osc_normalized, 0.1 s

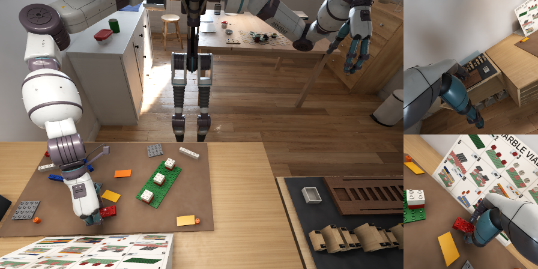R 869 -348 39, 0 0 -100, 97 26 0, 19, tips 21 31 153, 23 86 155, 8 54 93. L 455 544 411, 0 0 -100, -100 0 0, 119, tips 21 13 152, 30 -130 154, 6 -130 154. Base. Camera 1140 -51 748, -66 9 -74, 6 100 6

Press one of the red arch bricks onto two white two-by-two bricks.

[0.000, 0.001, -0.003, 0.000, 0.000, 0.000, 0.68, 0.000, 0.000, 0.000, 0.000, 0.000, 0.000, 0.000, 0.000, 0.000, 0.000, 0.000, 0.000, 0.000, 0.000, 0.000, -1.00, 0.000, 0.000, 0.000, 0.000, 0.000, 0.000, 0.000, 0.000, 0.000, 0.000, 0.000, 0.000]
